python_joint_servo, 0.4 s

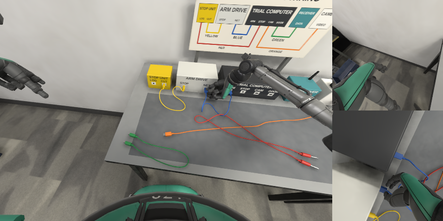R joints 54 47 -54 79 76 -68 135, 596 -217 62, 39 77 -50, -14 -49 -86, 19, tips 17 49 121, 21 82 126, 4 83 125, -10 40 66, -21 39 59. L joints 85 99 -74 124 -105 75 -102, 417 403 239, 3 -33 -95, -69 -70 21, 96, tips 15 12 123, 23 -106 124, 6 -106 125, -10 -39 68, -21 -39 62. Torso joints 282. Base. Head 0 49. Camera 115 0 527, 59 0 -80, 0 -100 0
right.servo_j([0.942, 0.819, -0.946, 1.379, 1.323, -1.191, 2.351])
right.gripper.move(0.019)
right.move_thumb(0.017, 0.049, 0.121)
right.move_index(0.021, 0.082, 0.126)
right.move_middle(0.004, 0.083, 0.125)
right.move_ring(-0.010, 0.040, 0.066)
right.move_little(-0.021, 0.039, 0.059)
left.servo_j([1.483, 1.731, -1.284, 2.157, -1.832, 1.307, -1.773])
left.gripper.move(0.096)
left.move_thumb(0.015, 0.012, 0.123)
left.move_index(0.023, -0.106, 0.124)
left.move_middle(0.006, -0.106, 0.125)
left.move_ring(-0.010, -0.039, 0.068)
left.move_little(-0.021, -0.039, 0.062)
torso.move(0.282)
base.move(0.000, 0.000, 0.000)
head.move(-0.001, 0.848)

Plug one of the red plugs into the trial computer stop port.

right.servo_j([0.938, 0.972, -0.908, 1.571, 1.367, -1.294, 2.354])
right.move_thumb(0.016, 0.048, 0.121)
right.move_middle(0.004, 0.083, 0.126)
right.move_ring(-0.010, 0.040, 0.065)
right.move_little(-0.022, 0.039, 0.059)
left.move_middle(0.005, -0.106, 0.125)
left.move_ring(-0.010, -0.040, 0.066)
left.move_little(-0.021, -0.039, 0.060)
head.move(-0.002, 0.847)
